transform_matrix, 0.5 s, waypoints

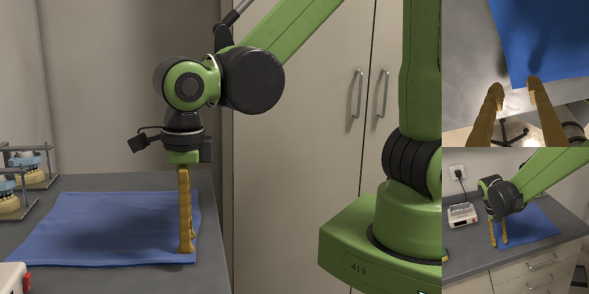R 487 -242 47, 0 0 -100, -74 -67 0, 32. Camera 937 220 392, -73 -62 -28, -65 76 -1
matrix: 0.667 -0.745 0.003 0.487 -0.745 -0.667 -0.004 -0.242 0.005 0.000 -1.000 0.047; gripper: 0.032

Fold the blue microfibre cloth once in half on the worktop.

matrix: 0.669 -0.743 0.002 0.486 -0.743 -0.669 -0.002 -0.247 0.003 0.000 -1.000 0.021
